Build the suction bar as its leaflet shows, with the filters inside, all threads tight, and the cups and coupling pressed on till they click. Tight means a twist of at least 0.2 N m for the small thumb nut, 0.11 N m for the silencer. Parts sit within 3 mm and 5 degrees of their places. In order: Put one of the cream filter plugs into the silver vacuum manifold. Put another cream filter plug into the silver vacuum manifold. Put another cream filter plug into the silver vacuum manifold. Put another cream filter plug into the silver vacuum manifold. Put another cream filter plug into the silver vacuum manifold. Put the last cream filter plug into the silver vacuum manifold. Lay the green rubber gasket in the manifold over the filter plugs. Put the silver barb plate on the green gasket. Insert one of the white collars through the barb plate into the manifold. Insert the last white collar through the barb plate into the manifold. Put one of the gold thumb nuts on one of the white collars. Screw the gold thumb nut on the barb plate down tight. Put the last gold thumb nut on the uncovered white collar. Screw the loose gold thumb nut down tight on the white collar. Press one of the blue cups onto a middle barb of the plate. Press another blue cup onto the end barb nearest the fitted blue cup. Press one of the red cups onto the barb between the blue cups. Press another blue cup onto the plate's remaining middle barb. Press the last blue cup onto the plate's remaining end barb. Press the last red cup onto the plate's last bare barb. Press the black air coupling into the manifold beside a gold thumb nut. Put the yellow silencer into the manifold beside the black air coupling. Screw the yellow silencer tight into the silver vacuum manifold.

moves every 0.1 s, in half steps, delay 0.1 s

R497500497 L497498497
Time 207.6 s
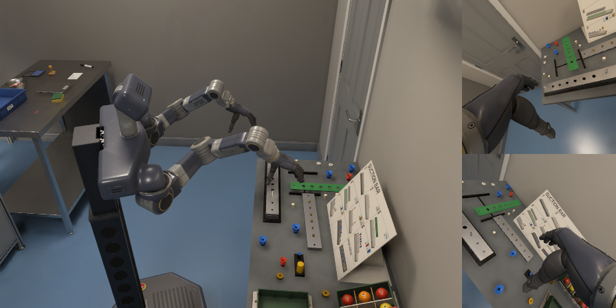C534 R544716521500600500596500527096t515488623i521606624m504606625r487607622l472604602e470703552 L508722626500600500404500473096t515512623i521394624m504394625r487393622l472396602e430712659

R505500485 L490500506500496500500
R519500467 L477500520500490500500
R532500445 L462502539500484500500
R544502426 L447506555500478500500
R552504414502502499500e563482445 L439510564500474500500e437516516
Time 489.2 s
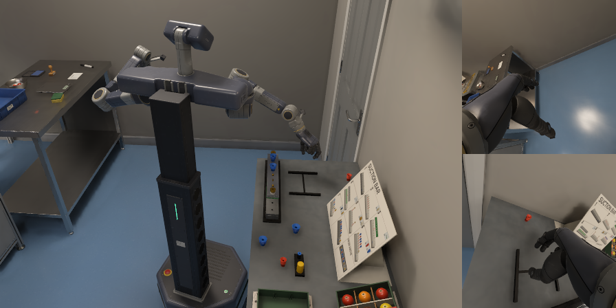C534 R598762627501600501586500448045t515517624i524576626m506576626r490540566l479539560e513683671 L381710737501600500524500403096t515512623i521394624m504394625r487393622l472396602e340699662

R605522471499494498500e604528475
R604526473499494498500
R604528473500494500500
R599530474500494500500e585536454
R591534476500494500500e578532450
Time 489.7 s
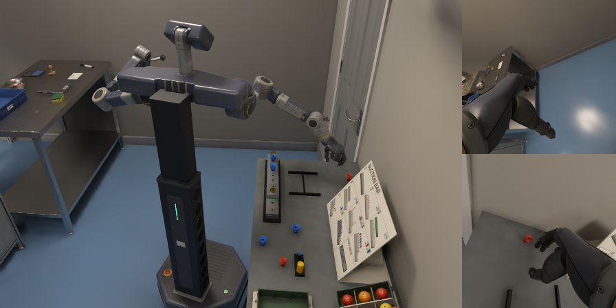C534 R627768619500600500589500453045t515517624i524576626m506576626r490540566l479539560e540691662 L382710737500600500524500403096t515512623i521394624m504394625r487393622l472396602e340699662

R579538481502494499500e567534449
R549544489e541536462
R520546496e519534476
R504530502
hold
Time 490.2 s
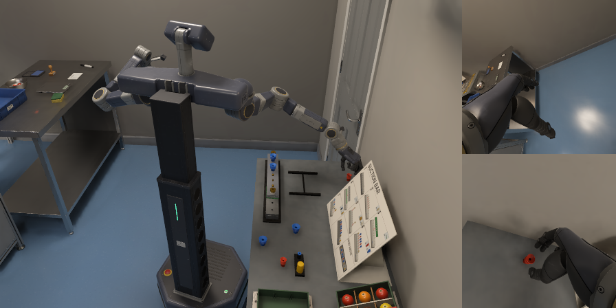C534 R641779615500600500590500456045t515517624i524576626m506576626r490540566l479539560e551699653 L382710737500600500524500403096t515512623i521394624m504394625r487393622l472396602e340699663

R498500501
hold
R499502498t500504500i499496500m500496500
R500516500500498500500t501505499i499497499m500497499r500500499l500500499
R500528500t500503500i500497500m500497500r499500500l500501500
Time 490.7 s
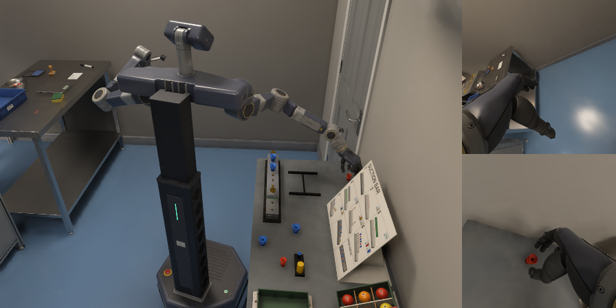C534 R641780616500600500590500457041t515519624i524575626m506574626r490540566l479539560e551700652 L382710737500600500524500403096t515512623i521394624m504394625r487393622l472396602e340699663

R499530498t500503500i500498500m500498500
R499524498t500504500i500497500m500497500r500500497l500500498
Rt500501500i500499500m500499500r501500500l500499500
R500502497t500499500m500501500
Ri500501500r500500502l500500501
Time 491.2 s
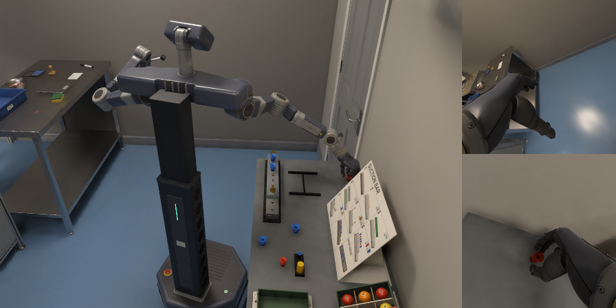C534 R641786616500600500590500457033t515523624i524571625m506571625r490540565l479539559e551704651 L382710737500600500524500403096t515512623i521394624m504394625r487393622l472396602e340699663

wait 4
R497500500
hold
hold
hold
Rt500505500i500495500m500495500
hold
